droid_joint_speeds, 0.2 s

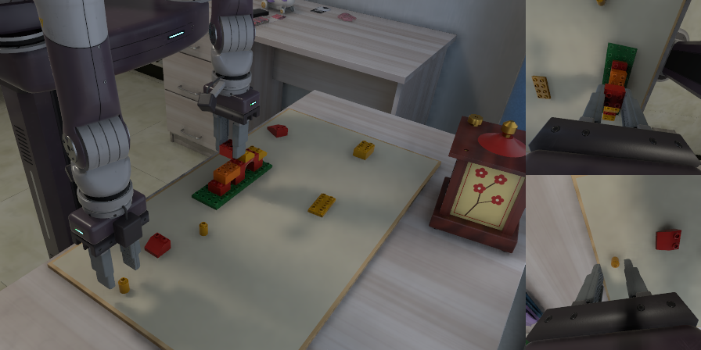R joints 16 32 51 94 -2 4 -14, 347 -269 58, 0 0 -100, -1 100 0, 37. L joints -30 30 35 113 -1 2 122, 305 46 108, 0 0 -100, -100 -2 0, 31. Torso joints 746. Base. Camera 791 -567 583, -46 69 -57, 81 58 5

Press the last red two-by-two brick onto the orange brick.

[0.00, 0.00, 0.00, 0.00, 0.01, 0.00, -0.01, 0.60, -0.15, 0.25, -0.02, -0.04, 0.20, -0.20, -0.06, 0.78, 0.000, 0.000, 0.000, 0.00]
